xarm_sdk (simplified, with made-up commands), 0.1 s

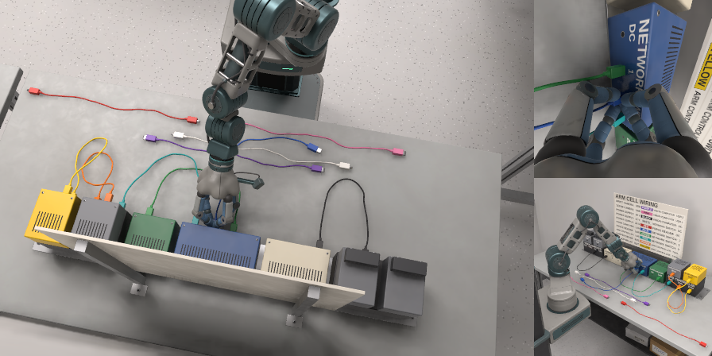R 649 -19 59, 70 -2 -72, 49 -72 49, 9, tips 0 -20 155, 9 0 151, 0 8 151, -20 0 156. Base. Camera 926 152 1248, -33 -5 -94, -17 98 1
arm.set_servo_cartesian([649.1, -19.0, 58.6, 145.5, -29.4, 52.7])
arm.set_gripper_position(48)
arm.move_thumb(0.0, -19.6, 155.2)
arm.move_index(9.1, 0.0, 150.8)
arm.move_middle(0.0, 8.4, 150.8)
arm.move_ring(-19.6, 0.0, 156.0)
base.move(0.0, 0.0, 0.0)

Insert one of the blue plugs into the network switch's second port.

arm.set_servo_cartesian([649.9, -19.4, 57.7, 145.5, -29.4, 52.7])
arm.set_gripper_position(28)
arm.move_thumb(0.0, -20.6, 155.2)
arm.move_index(10.1, 0.0, 150.8)
arm.move_middle(0.0, 9.4, 150.8)
arm.move_ring(-20.6, 0.0, 156.0)
base.move(-0.2, 0.0, 0.0)
